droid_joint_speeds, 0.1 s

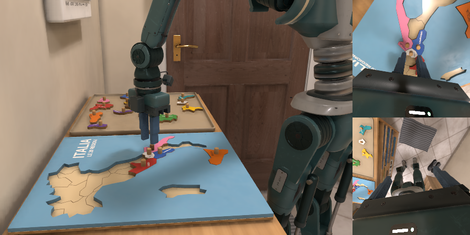R joints 96 34 -61 118 -69 115 -90, 332 -120 386, 0 0 -100, 0 -100 0, 110. L joints 19 117 -85 108 -67 25 75, 130 579 64, 0 0 -100, -99 -12 0, 27. Torso joints 498. Base. Camera -531 973 375, 77 -55 -32, -59 -81 0

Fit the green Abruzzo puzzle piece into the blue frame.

[0.00, 0.01, 0.00, 0.01, 0.00, 0.00, 0.00, 0.00, 0.05, 0.23, 0.08, 0.15, 0.09, 0.14, -0.06, 0.75, 0.001, 0.000, 0.000, 0.00]
